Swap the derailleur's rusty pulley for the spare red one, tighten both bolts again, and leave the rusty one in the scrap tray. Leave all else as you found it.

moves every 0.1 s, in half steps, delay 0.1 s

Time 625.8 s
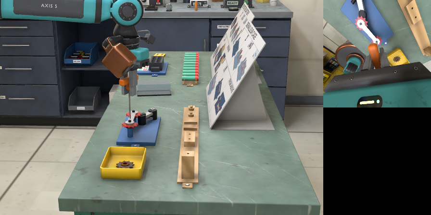C519 R477604578500600500593500464016

R498498499500370500500
R500498500500370500500
R498498499500368500500
R498498499500368500500
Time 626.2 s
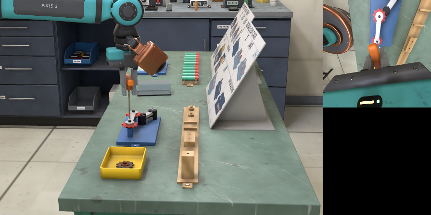C519 R477604578499600499590501544016

R498496499500368500500
R500496500502368501500
R500496500502368501500
R499498502502368501500
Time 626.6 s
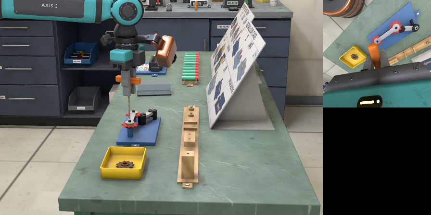C519 R477604578500600499527501596016

R497496501500368500500
R497496501500368500500
R496498500500368500500
R496498500502370501500
